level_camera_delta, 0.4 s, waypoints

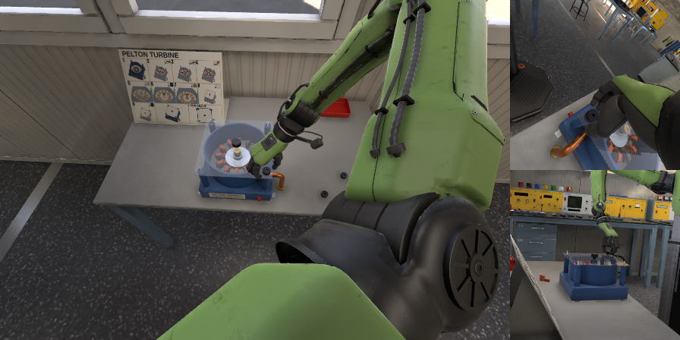R 35 567 364, 4 100 7, -91 7 -41, 40, tips 15 19 125, 24 74 125, 6 73 125, -10 40 66. Base. Head -37 57. Camera 743, 0 84 54, 100 0 0

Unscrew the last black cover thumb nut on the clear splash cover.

R500503501493555507501t500500500i500500500m500500500r500500500 B500500500
